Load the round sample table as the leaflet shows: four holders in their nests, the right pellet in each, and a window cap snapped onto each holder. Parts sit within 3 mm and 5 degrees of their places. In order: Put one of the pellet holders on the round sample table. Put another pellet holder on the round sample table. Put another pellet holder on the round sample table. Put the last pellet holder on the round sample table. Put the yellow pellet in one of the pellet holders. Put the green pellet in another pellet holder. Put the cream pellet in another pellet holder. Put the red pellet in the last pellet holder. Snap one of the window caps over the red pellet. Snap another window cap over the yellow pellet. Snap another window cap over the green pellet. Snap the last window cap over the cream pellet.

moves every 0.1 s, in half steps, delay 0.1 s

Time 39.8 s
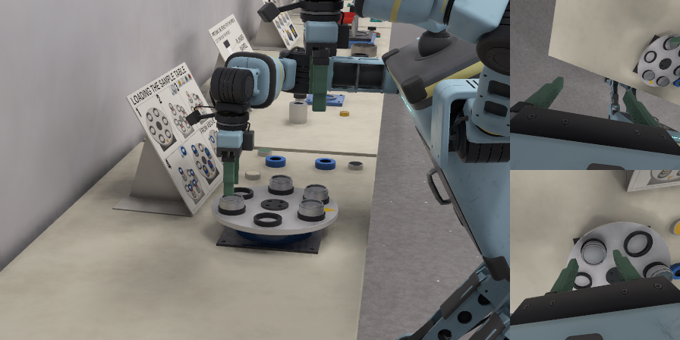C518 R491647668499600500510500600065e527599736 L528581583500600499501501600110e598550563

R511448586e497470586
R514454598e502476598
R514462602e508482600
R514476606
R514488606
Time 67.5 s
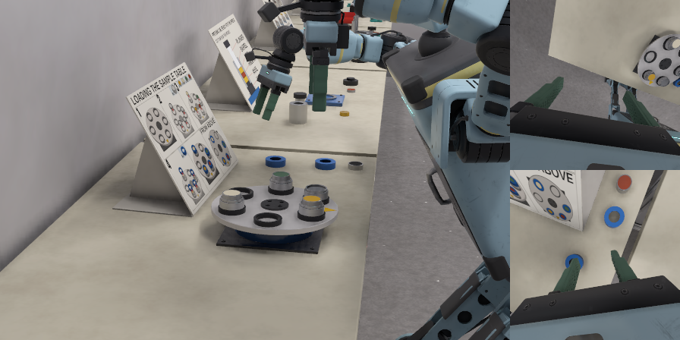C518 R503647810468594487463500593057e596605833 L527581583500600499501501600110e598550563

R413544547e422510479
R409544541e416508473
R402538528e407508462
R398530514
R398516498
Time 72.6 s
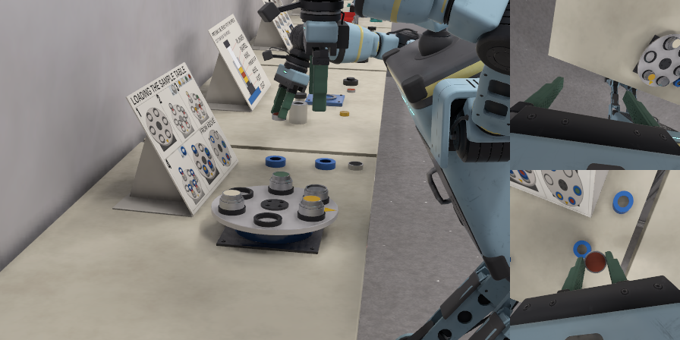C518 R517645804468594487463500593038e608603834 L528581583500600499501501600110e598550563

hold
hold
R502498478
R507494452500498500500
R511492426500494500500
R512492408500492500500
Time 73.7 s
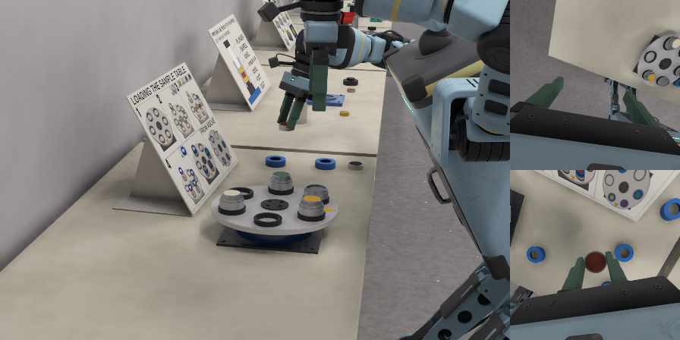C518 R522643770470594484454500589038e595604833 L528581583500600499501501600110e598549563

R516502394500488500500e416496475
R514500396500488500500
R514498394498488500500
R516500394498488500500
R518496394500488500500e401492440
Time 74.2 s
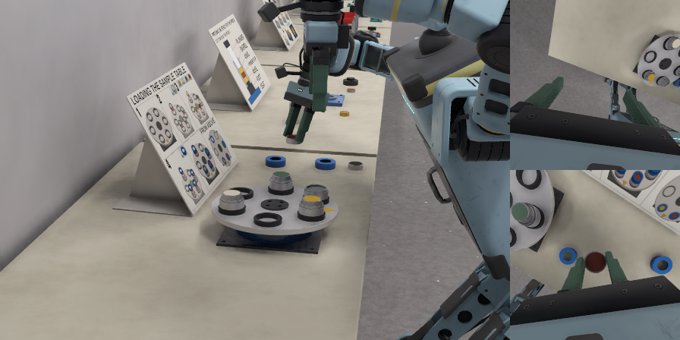C518 R526643742472594481444500583038e571603825 L527581583500600499501501600110e598549563

R518496394500488500500e403484430
R518496396500488500500
R518496396500488500500
R518500396498488500500
R516502394498490500500
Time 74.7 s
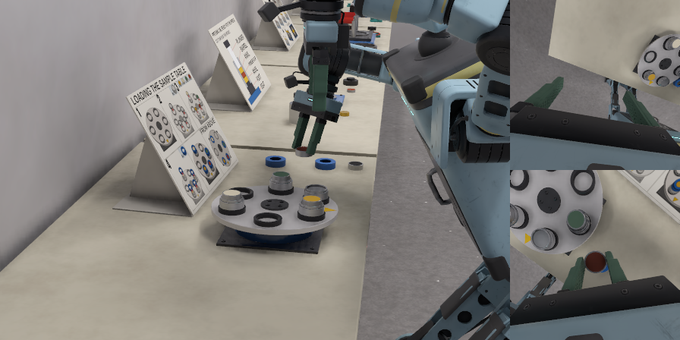C518 R531643713474594478435500576038e546600805 L528581583500600499501501600110e598550563

R518504396500492500500e438490395
R518510400500492500500e450490395
R516516408498494500500
R511520428498496500500
R507518452
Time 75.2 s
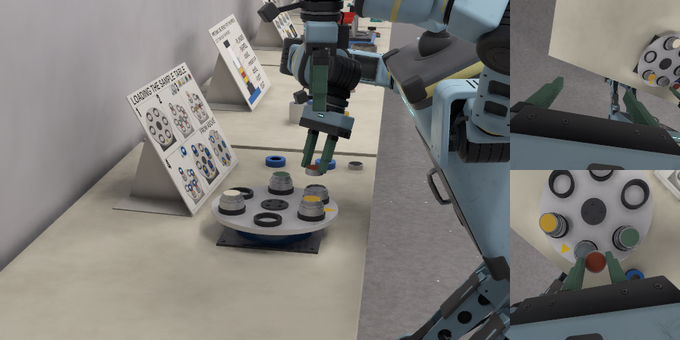C518 R535645687476594476430500572038e530599777 L528581583500600499501501600110e598550563

R502510478
R500504494
hold
hold
R502506500
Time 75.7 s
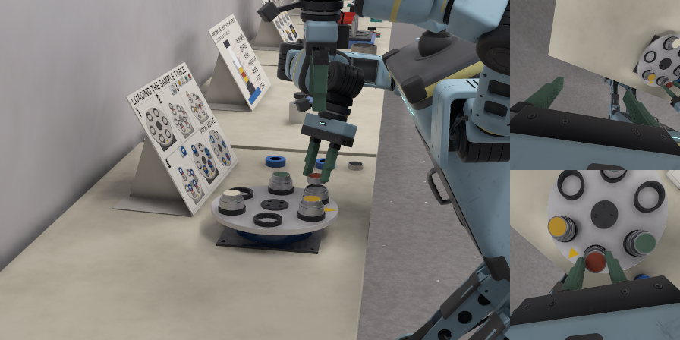C518 R536648683475594476430500571038e528601770 L528581583500600499501501600110e598550563

R502514498
R502516498
R500514500
R500512500
R500510500
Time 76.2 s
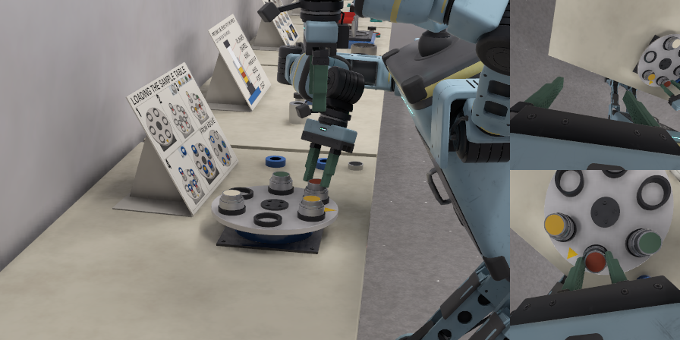C518 R536651682475594476430500571038e528602770 L527581583500600499501501600110e598550563

hold
hold
hold
R500502502502500500514
R500500502
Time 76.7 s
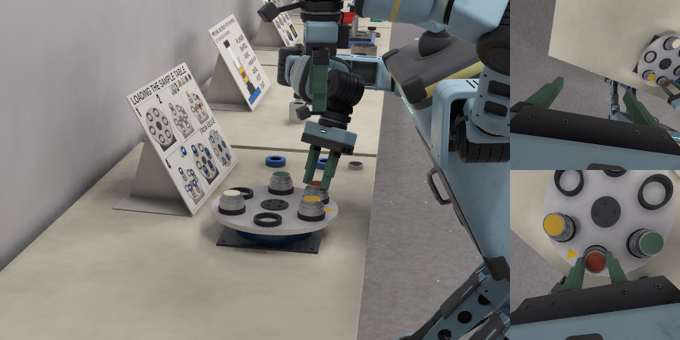C518 R536652682475594475430500571040e528603770 L527581583500600499501501600110e598550563

R500498500
R500494500
R500476500
R500458502
R500454516502500496500
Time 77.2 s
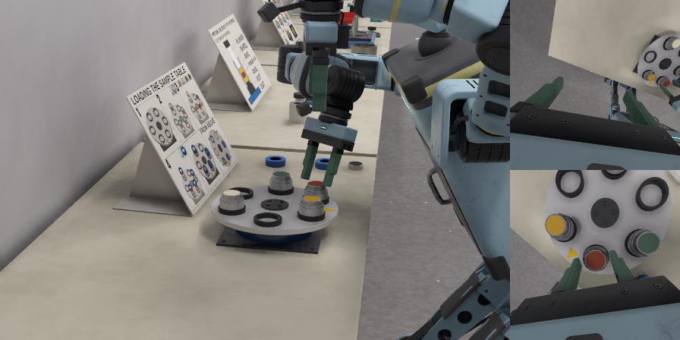C518 R536648682475594476430500571052e528602770 L527581583500600499501501600110e598550563

R499464534504500494520
R499480558508500490500e517480548
R499500578512500488500
R497522588514500484500
R499542590516500482500
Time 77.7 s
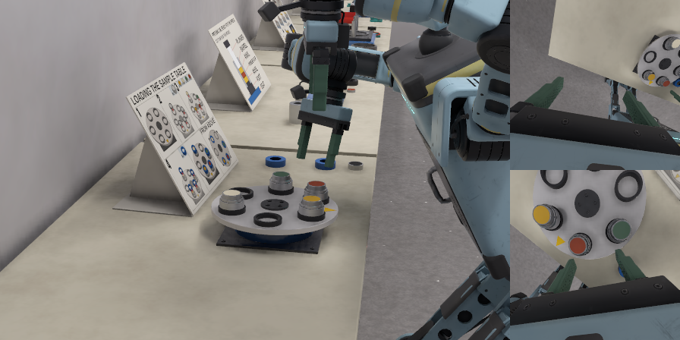C518 R536643696483597483430500571072e531597780 L528581583500600499501501600110e598549563

R501552586518500482500
R503558580518500484500
R505560574514500486500
R505556566512500488500
R503546550508500492500
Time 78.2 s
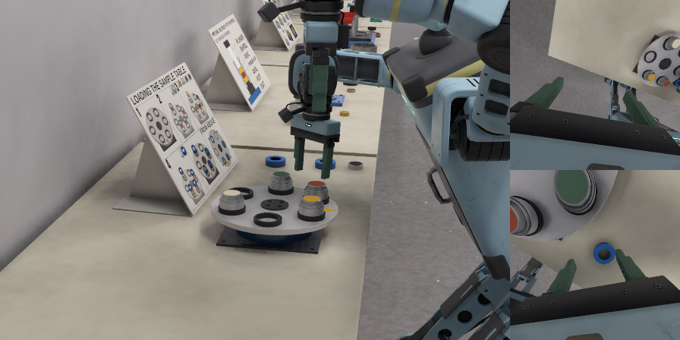C518 R536657718497600497430500571072e539605796 L527581583500600499501501600110e598549563

R499534532
R500518514
R500506504502500500500
hold
hold
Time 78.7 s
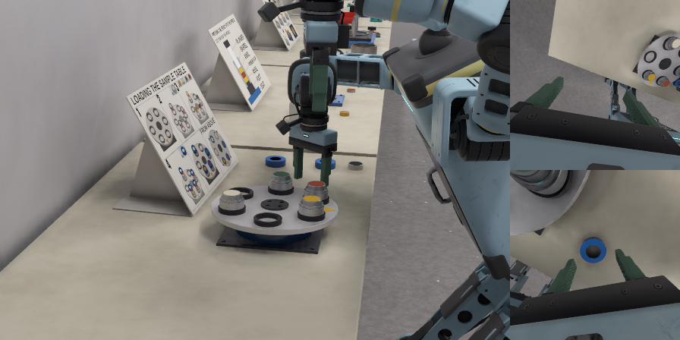C518 R537664724500600500430500571072e543609801 L528581583500600499501501600110e598549563

R500516496
R500534494e496514498
R500544496e498520498
R500540498e500520500
R500526498e500512498
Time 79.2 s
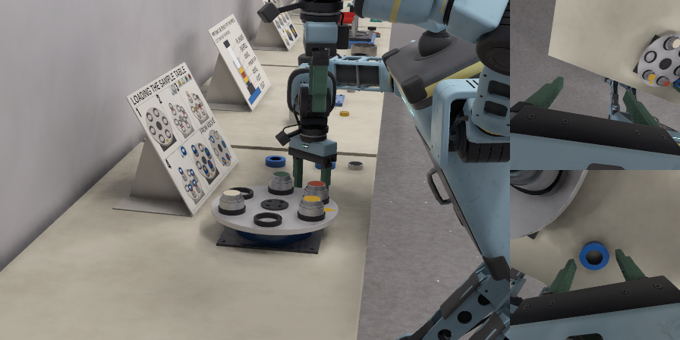C518 R537671723500600500430500571072e542612801 L527581583500600499501501600110e598550563

R500514500500500500460
R500506500500500500460
R500504500500500500460
R500502500500500500460
R500502500500500500490
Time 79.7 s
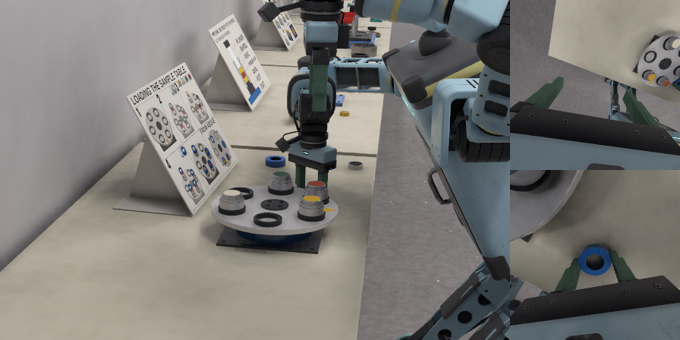C518 R537674723500600500430500571054e543614800 L528581583500600499501501600110e598550563

R500502500500502500490
R500502500500502500490
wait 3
R500476500
R500450496
R500434482
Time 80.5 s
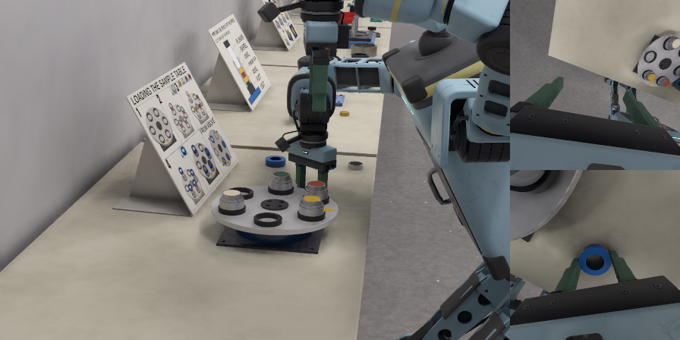C518 R537672723500600500430500572054e543613800 L527581583500600499501501600110e598550563

R501432466500498500500
R501430452
R503428442e465452441
R503428434
R503432430
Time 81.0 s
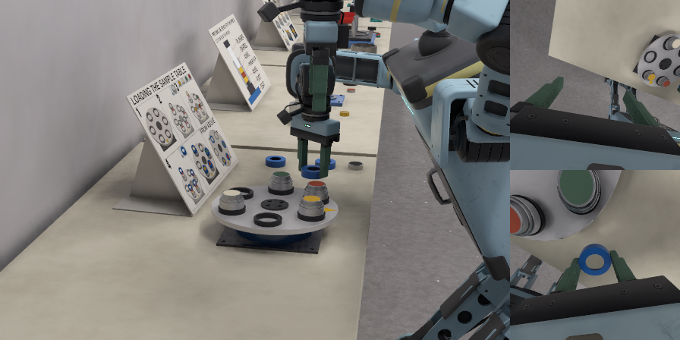C518 R537653714500600500430500571054e536603791 L527581583500600499501501600110e598550563

R503448422
R501468414
R497492412
R495512418
R497524440
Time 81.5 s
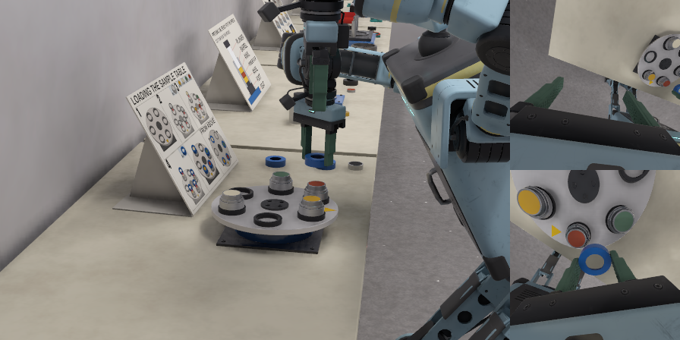C518 R537642692500600501430500571054e528595768 L528581583500600499501501600110e598550563

R499526464
R498518486
hold
R500500500
hold
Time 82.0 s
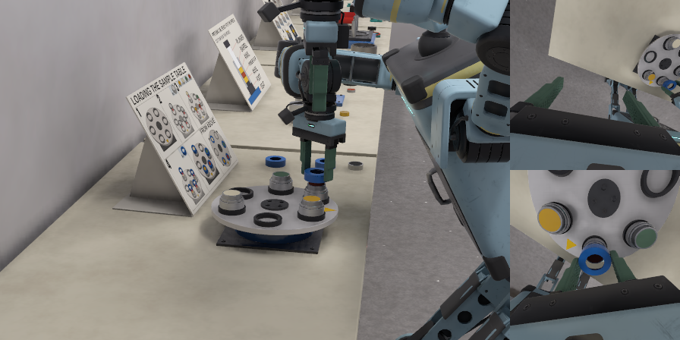C518 R537647683500600500430500571054e526598760 L527581583500600499501501600110e598550563

hold
R500508500
R498516500e500502502
R498520500
R498520500
R500518500
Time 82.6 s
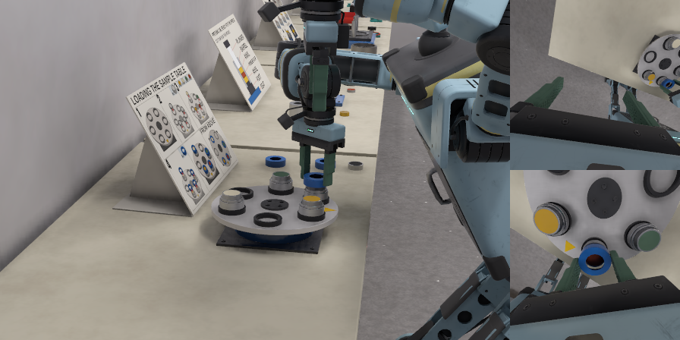C518 R536650683500600500430500571054e526598760 L528581583500600499501501600110e598550563

R500516500
R500516500
R500516500
R500520500
R500524502
